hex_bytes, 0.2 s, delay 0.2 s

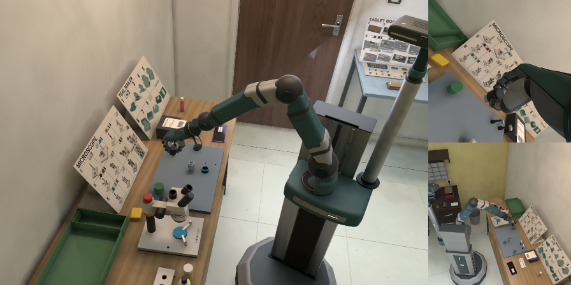R -136 1089 1183, -13 98 17, -98 -15 14, 22, tips 15 27 124, 24 65 125, 6 65 125. Base. Camera 1321, 2 66 75, 100 -4 0

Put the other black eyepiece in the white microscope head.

9447AC5967617DF730EBD800800800800800800800800800800800800
